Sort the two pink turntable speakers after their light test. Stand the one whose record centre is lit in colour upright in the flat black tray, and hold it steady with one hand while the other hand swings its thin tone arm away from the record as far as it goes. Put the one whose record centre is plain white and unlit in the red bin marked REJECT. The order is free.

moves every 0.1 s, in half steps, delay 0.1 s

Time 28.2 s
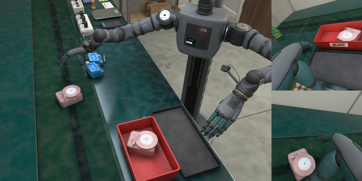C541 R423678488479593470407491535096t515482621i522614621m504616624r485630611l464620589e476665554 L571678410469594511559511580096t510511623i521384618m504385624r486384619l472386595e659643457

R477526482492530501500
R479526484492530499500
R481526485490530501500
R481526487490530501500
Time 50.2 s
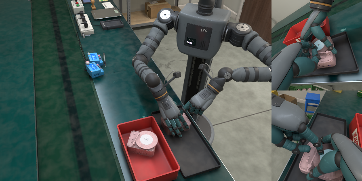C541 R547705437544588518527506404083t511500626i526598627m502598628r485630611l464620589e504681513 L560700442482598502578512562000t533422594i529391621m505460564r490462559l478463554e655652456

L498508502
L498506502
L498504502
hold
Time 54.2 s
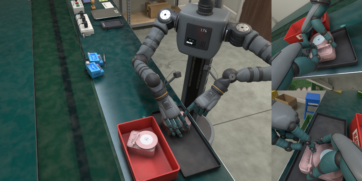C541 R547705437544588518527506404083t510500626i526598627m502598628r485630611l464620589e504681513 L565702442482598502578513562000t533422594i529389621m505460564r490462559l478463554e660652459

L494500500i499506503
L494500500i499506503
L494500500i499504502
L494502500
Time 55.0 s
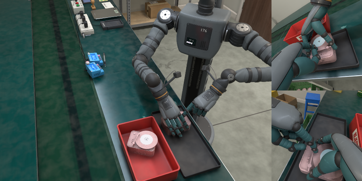C541 R547705437544588518527506404083t510500626i526598627m502598628r485630611l464620589e504681513 L563702442481598502578513561000t533422594i528393623m505460564r490462559l478463554e658652458

Li499500500
Li500500501
Li500499500
L496500502
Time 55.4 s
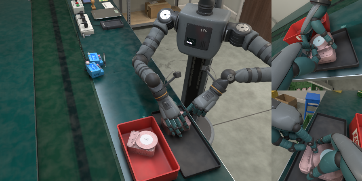C541 R547705437544588518527506404083t510500626i526598627m502598628r485630611l464620589e504681513 L563702442482598502578513562000t533422594i528392622m505460564r490462559l478463554e658652458

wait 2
Li501499499
hold
L500500502
Li500499500
L500502502
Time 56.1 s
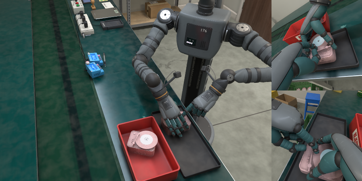C541 R547705437544588518527506404083t510500626i526598627m502598628r485630611l464620589e504681513 L563702442482598502578513562000t533422594i529391621m505460564r490462559l478463554e658652458

hold
hold
L498500504
hold
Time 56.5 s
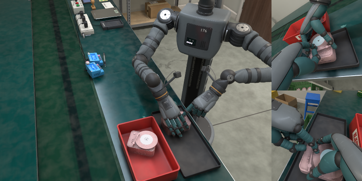C541 R547705437544588518527506404083t510500626i526598627m502598628r485630611l464620589e504681513 L563703441482598502578513562000t533422594i529390621m505460564r490462559l478463554e658652458

L498500502
L498500502
hold
hold
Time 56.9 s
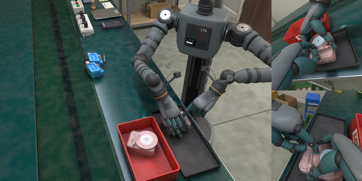C541 R547705437544588518527506404083t510500626i526598627m502598628r485630611l464620589e504681513 L563703441482598502578513562000t533422594i529390621m505460564r490462559l478463554e658652458

hold
hold
L498502504
hold
L500500502
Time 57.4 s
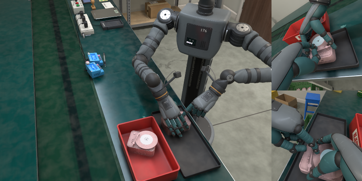C541 R547705437544588518527506404083t510500626i526598627m502598628r485630611l464620589e504681513 L563703442482598502578513562000t533422594i529390621m505460564r490462559l478463554e658653458

hold
hold
hold
Li499501500
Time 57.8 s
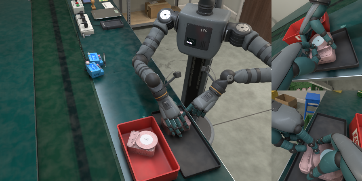C541 R547705437544588518527506404083t510500626i526598627m502598628r485630611l464620589e504681513 L563703442482598502578513562000t533422594i529390621m505460564r490462559l478463554e658652458

hold
hold
hold
Li500501501
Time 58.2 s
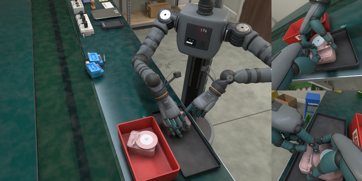C541 R547705437544588518527506404083t510500626i526598627m502598628r485630611l464620589e504681513 L563703442482598502578513562000t533422594i528390621m505460564r490462559l478463554e658652458

L500498504
L502498504
hold
L502500504
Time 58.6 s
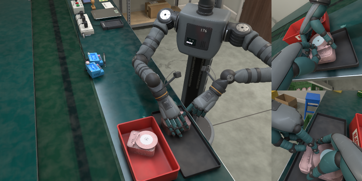C541 R547705437544588518527506404083t510500626i526598627m502598628r485630611l464620589e504681513 L563703442482598502578513562000t533422594i529390621m505460564r490462559l478463554e658652458

L502500504i500502500
L502500504
L504500504
L504500504
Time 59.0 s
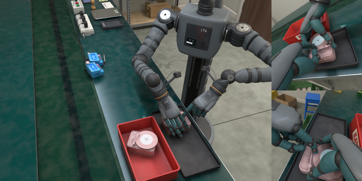C541 R547705437544588518527506404083t510500626i526598627m502598628r485630611l464620589e504681513 L564703442482598502578513562000t533422594i529390621m505460564r490462559l478463554e658652458

L504500504i500502501
R498498502 L504500504
L504498504
L504498504i499504502
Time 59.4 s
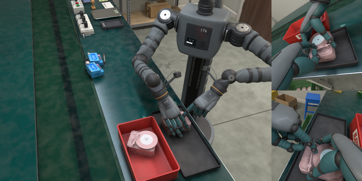C541 R547705437544588518527506404083t510500626i526598627m502598628r485630611l464620589e504681513 L565703442482598502578513562000t533422594i530388620m505460564r490462559l478463554e659652459

L504500504
L504500506i498506502
R498498502 L498500502
Li498507503
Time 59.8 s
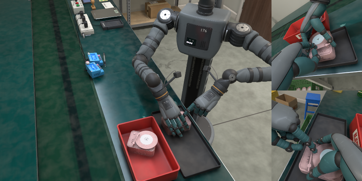C541 R547705437544588518527506404083t511500626i526598627m502598628r485630611l464620589e504681513 L565703442482598502578513561000t533422594i530387620m505460564r490462559l478463554e660652459

R498498502 Li498507503
hold
hold
Li498506502
